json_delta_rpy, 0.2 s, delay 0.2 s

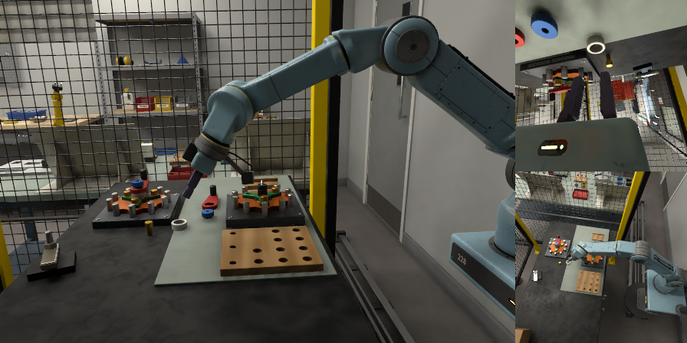R 788 -27 82, 51 1 -86, -1 100 0, 26. Base. Camera 683 694 318, -5 -96 -27, -100 6 -3

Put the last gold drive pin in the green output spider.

{"arm": {"position": {"x": 21.5, "y": 6.9, "z": -12.6}, "rotation": {"roll": 0.1, "pitch": 0.1, "yaw": -1.9}}}
